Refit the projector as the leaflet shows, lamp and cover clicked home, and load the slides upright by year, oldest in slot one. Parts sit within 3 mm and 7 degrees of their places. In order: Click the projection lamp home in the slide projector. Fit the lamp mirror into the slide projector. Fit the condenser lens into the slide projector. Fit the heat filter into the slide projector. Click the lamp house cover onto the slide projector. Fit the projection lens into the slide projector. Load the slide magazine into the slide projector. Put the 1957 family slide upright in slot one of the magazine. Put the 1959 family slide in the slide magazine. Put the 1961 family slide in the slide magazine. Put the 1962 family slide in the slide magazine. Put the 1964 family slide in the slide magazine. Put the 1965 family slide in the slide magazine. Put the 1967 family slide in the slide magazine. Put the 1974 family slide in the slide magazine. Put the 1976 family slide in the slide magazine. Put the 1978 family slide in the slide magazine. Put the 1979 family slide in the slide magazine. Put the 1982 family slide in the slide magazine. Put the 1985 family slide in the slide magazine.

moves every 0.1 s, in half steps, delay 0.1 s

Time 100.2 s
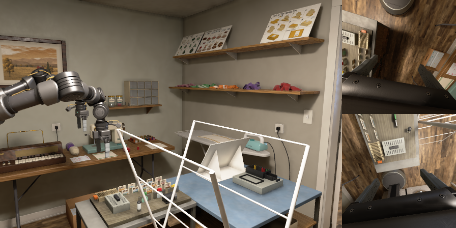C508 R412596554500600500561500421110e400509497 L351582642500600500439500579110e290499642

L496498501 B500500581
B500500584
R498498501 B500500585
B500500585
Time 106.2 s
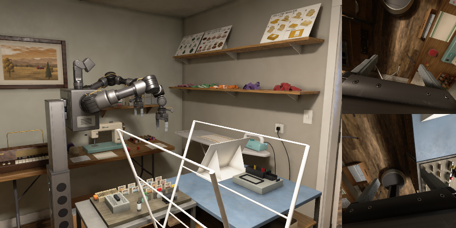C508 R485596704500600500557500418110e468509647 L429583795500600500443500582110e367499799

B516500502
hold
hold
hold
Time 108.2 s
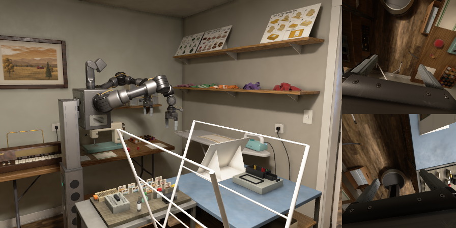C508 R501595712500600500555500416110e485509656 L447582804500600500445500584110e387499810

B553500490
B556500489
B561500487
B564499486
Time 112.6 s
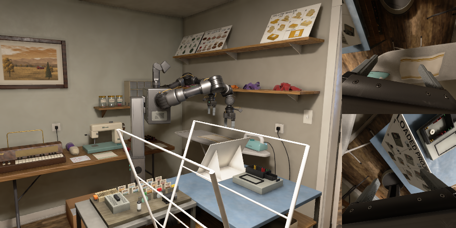C508 R610596710500600500519500402110e572509663 L596582816500600500481500598110e544499842

L499498498 B500500444
R499500498 B500500441
B500500436
L499500498 B500500433
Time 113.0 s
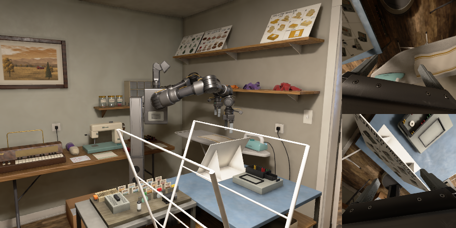C508 R604596689500600500505500400110e561509649 L605582796500600500495500600110e555499831

B500500430
R498498499 B500500427
R498498499 B500500424
B500500422
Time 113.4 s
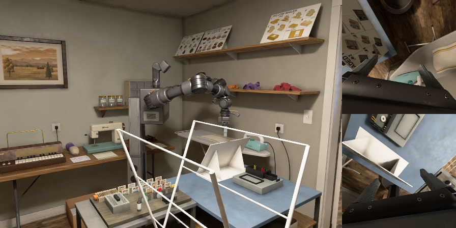C508 R590596661500600500485500401110e540509630 L612582766500600500515500599110e569499810

B500500420
B500500417
B500500415
B500500414
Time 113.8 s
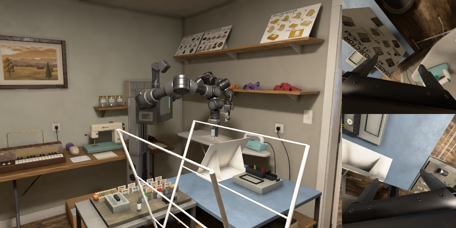C508 R567596633500600500463500407110e511509614 L612582730500600500537500593110e581499782

B500500412
B500500411
R498500501 L498498501 B500500409
B500500410
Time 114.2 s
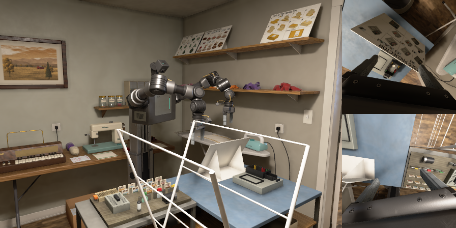C508 R535596609500600500441500419110e476509605 L603582692500600500559500581110e586499750

B500500408
B500500406
R498498501 B500500408
B500500406
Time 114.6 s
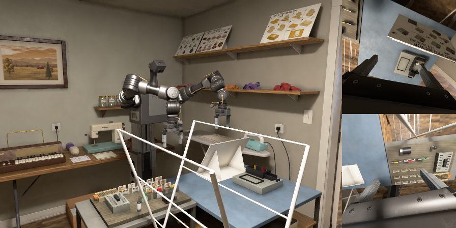C508 R497596593500600500422500437110e439509604 L584582655500600500578500563110e583499716

B500500408
B500500406
B500500407
B500500408
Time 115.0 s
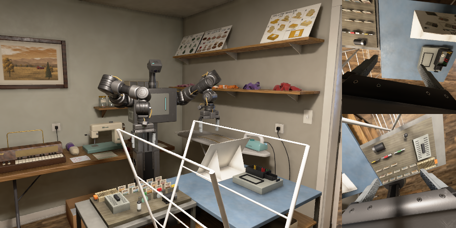C508 R455596588500600500408500460110e402509614 L555582625500600500592500540110e570499684

B500500409
B500500411
B500500411
B500500414
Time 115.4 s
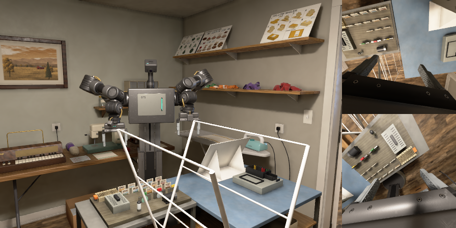C508 R414596593500600500401500485110e370509632 L521582603500600500599500515110e550499657

B500500416
B500500417
B500500421
B500500422
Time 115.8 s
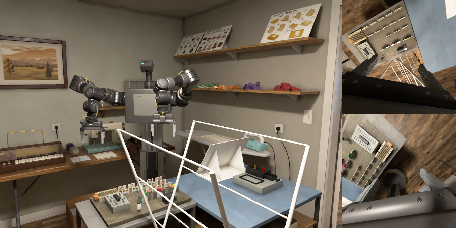C508 R379596608500600500400500509110e345509656 L484582592500600500600500491110e526499637

B500500424
B500500428
B500500430
L502500501 B500500433
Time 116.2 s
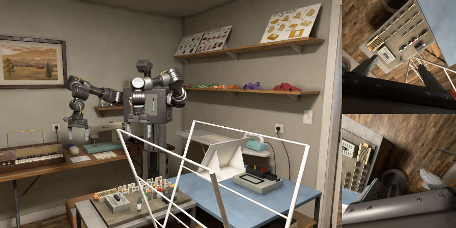C508 R351596628500600500405500531110e328509683 L450582590500600500595500469110e501499624

B500499435
R502500499 B500499439
B500499444
B500499448
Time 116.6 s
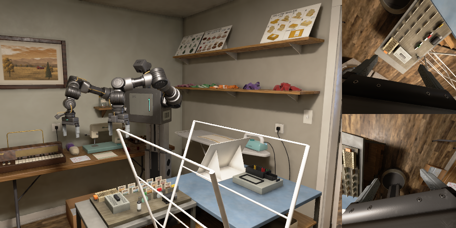C508 R331596650500600500412500548110e319509708 L422582594500600500588500452110e478499618

B500499451
R502498499 B500499454
R502498499 L502500499 B500499458
B500499463
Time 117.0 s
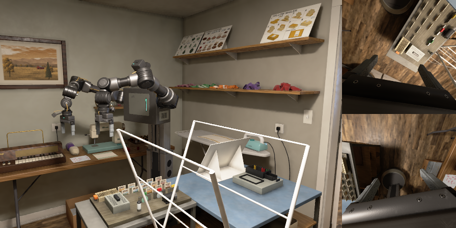C508 R318596669500600500420500560110e315509728 L400582600500600500580500440110e459499616

R502500499 L502500499 B500499467
B499499471
B499499475
B500499479
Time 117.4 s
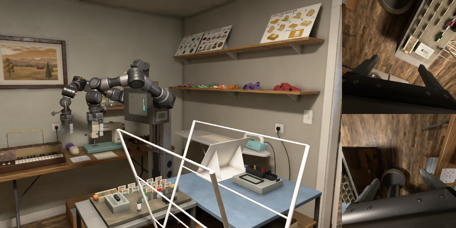C508 R311596683500600500426500568110e314509742 L386582606500600500574500432110e446499616

R502498499 L502498499 B500499483
R501500496 L501500498 B500499488
B500499493
L504500499
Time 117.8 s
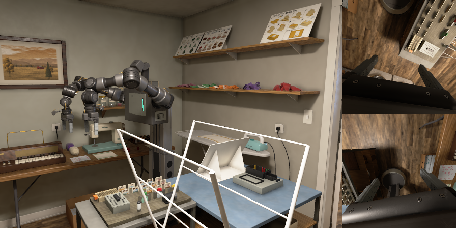C508 R308596690500600500430500571110e314509749 L379582610500600500570500429110e439499617

hold
hold
hold
R499500502
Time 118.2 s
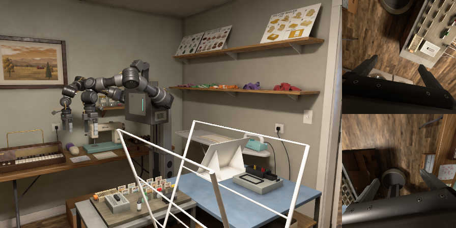C508 R308596690500600500430500572110e314509749 L379582610500600500570500428110e439499617

hold
hold
hold
L519508488500502500460 B500500500
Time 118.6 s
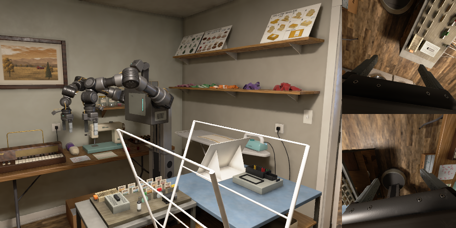C508 R308596691500600500430500572110e314509749 L379582610500600500570500428110e439499617

L541516476500502500460
L565526460500502500460
L581532449500504500460
L591536442500506500460e580516454
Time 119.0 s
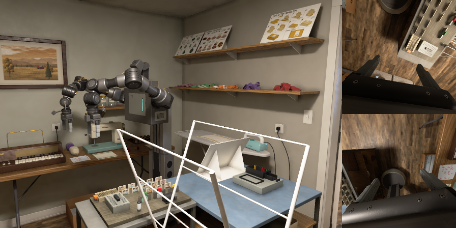C508 R308596691500600500430500572110e314509749 L385585606500600500569500428091e446500612

L593536442500506500460e582514459
L594536443500506500473e583516463
L592536444e580518468
L592538444500504500500e578520473
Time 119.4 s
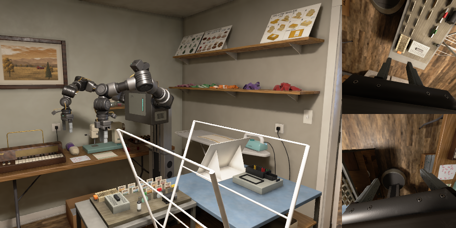C508 R308596690500600500430500572110e314509749 L406593593500600500566500425036e466505602

L593538442500504500500
L592538444500506500500
L591536442500506500500e575540478
L591538442500506500500
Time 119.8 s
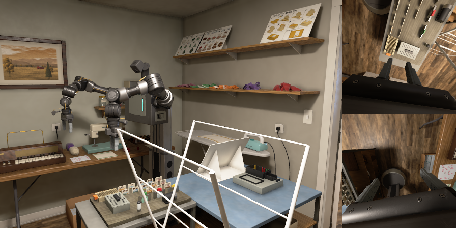C508 R308596691500600500430500572110e314509749 L424601581500600500563500422036e482511597

L590544443499504498500
L583552442499504498500e559548489
L577560442498506501500
L569572443498506501500
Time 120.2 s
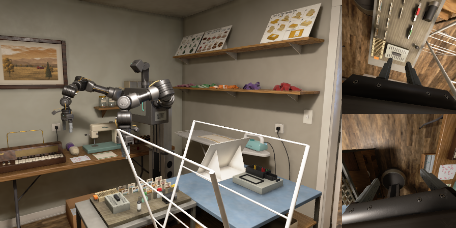C508 R308596691500600500430500572110e314509749 L441610569500600501560501420036e494520594

L558582443500506500500e521560492
L549588446500504500500e508574491
L542592450500504500500e502574491
L532590461498504499500e490562495
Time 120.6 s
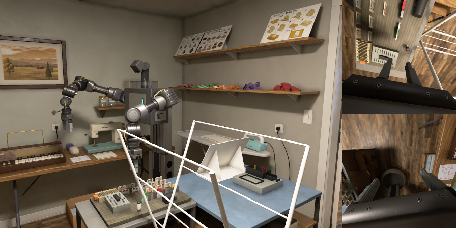C508 R308596691500600500430500572110e314509749 L453627558500600501557501418036e496533593

L525590472e480554497
L514580483498502501500
L505570490
L501558496
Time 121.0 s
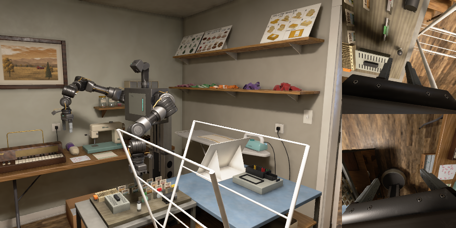C508 R308596690500600500430500572110e314509749 L457644553500600500556500417036e492544593

L499542498
L498520501
hold
L501500502
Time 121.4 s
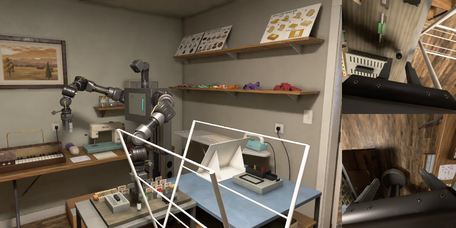C508 R308596690500600500430500572110e314509749 L457651552500600500556500417036e490547593

hold
hold
hold
L500516500
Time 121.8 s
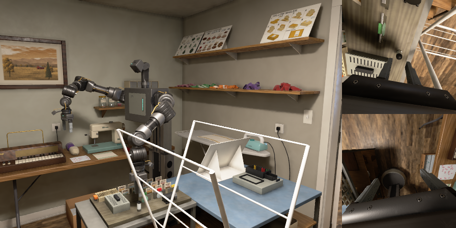C508 R308596691500600500430500572110e314509749 L457652553500600500556500417036e490547593

L501534502
L502550501
L502552499
L500550500
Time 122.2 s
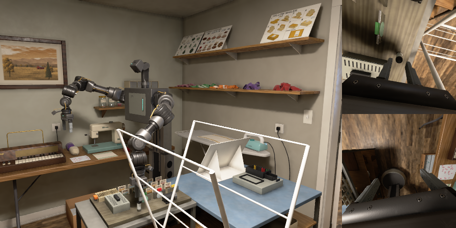C508 R308596691500600500430500572110e314509749 L458658553500600500556500417036e489552593

L500548500
L500540500
L500530500
L501516502
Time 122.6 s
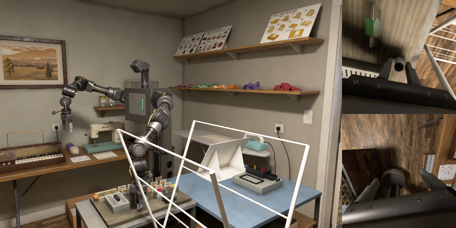C508 R308596691500600500430500572110e314509749 L458668553500600500556500417036e485559595

hold
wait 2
L500498500500500500464
hold
L500500500
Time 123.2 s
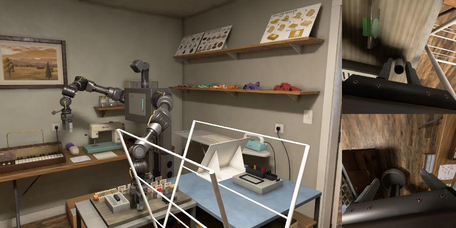C508 R308596691500600500430500572110e314509749 L458669553500600500556500417036e484561595

hold
hold
hold
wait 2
L500476500
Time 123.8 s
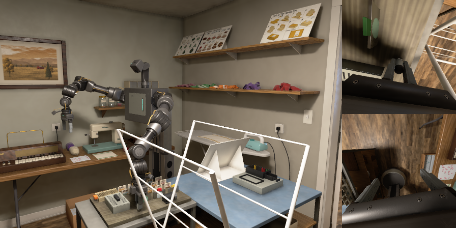C508 R308596691500600500430500572110e314509749 L458669553500600500556500417021e484561595

L500448500
L499414498e529432485
L504398505500502500500
L513396523500508500500
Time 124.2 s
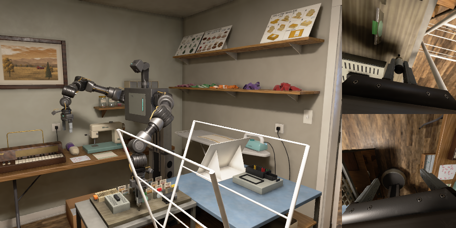C508 R308596690500600500430500572110e314509749 L458657552500600500556500417021e488554594

L528410546502514499500e584444501
L546444572502524499500
L558474591502532499500
L566496604502536499500
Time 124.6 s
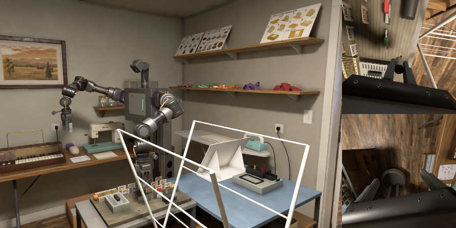C508 R308596691500600500430500572110e314509749 L464642563500600499545500411021e504541594

L564500604502536499500
L563500602502534499500
L562500605500534500500
L562502605500534500500
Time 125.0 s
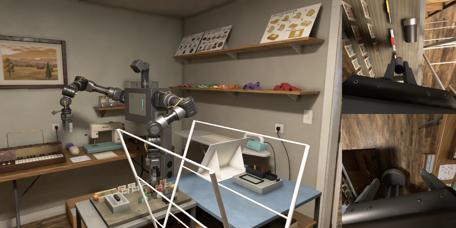C508 R308596691500600500430500572110e314509749 L477642583500600500522500403021e524541599

L563502602502536499500
L565500602502536499500
L565500600502536499500
L567500595500536500500
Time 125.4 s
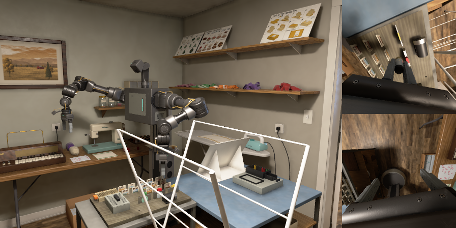C508 R308596691500600500430500572110e314509749 L490642603500600499498499400021e540542607

L574500589500538500500
L579500577502540499500
L581500562502542499500
L584500544500542500500e577500594
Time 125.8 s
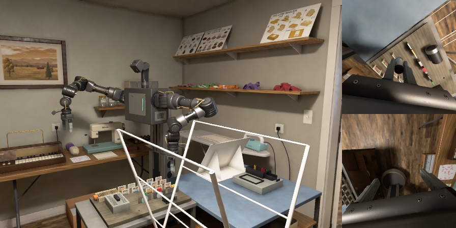C508 R308596691500600500430500572110e314509749 L504642620500600500471500404021e556543620

L586500529500540500500e576504603
L586500510500540500500
L590500495499540498500
L593500475499540498500
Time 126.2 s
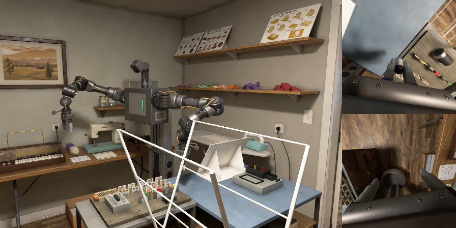C508 R308596691500600500430500572110e314509749 L522642624499600500446500416021e571543639

L594500458499542498500e531494562
L594500443500542500500e519496542
L593500431500540500500e508494519
L590500424500538500500e498492492
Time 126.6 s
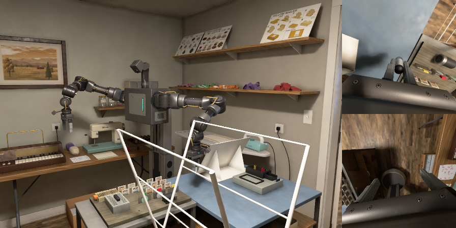C508 R308596691500600500430500572110e314509749 L543642613500600500422500437021e577541652

Re499500498 L587500419499536498500e492492479
L586500417498536499500e488492466
L584498417498534499500e483490457
L583500420499534498500e475498449
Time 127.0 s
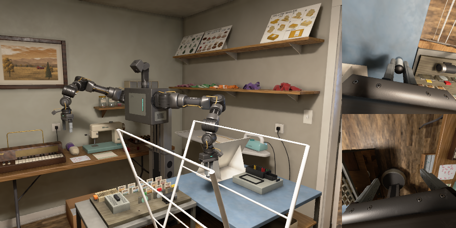C508 R308596690500600500430500572110e314509749 L558642599499600500411500455021e576540648

L578500423499532498500
L568500432499528498500
L557500444499524498500
L542500457498520499500
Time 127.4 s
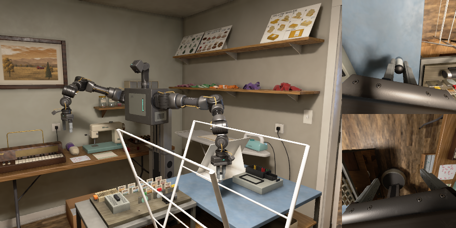C508 R308596690500600500430500572110e314509749 L574642583500600500403500476021e569540635

L533498470499514498500
L516498485
L507500494500502500500
L500500500
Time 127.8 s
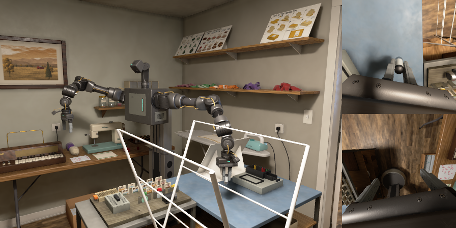C508 R308596691500600500430500572110e314509749 L578642579500600500402500482021e566540631

hold
hold
hold
B500500501
B500500508
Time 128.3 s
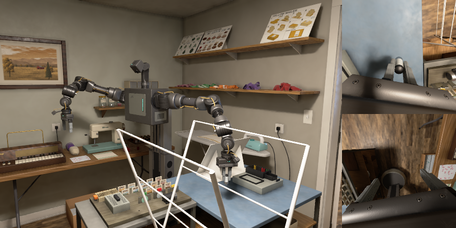C508 R308596690500600500430500572110e314509749 L578642579500600500402500482021e566540631

B500500521
R502500499 L503500503 B500500537
R503498497 B500500551
R505498496 L507502502 B500500562
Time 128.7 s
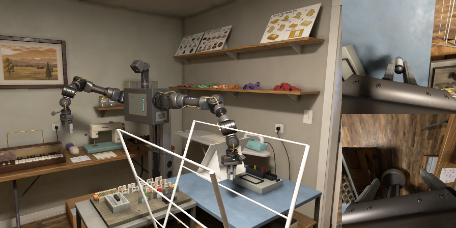C508 R314596677500600500424500565110e314509736 L593642591500600500404500473021e576540642

B500500570
R502500499 B500500576
L501498502 B500500577
B500500575
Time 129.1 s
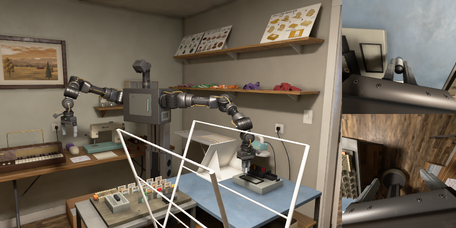C508 R329596652500600500413500550110e318509714 L619642618500600500410500456021e590540661

B500500570
B500500562
B500500550
R496500501 L498498499 B500500536
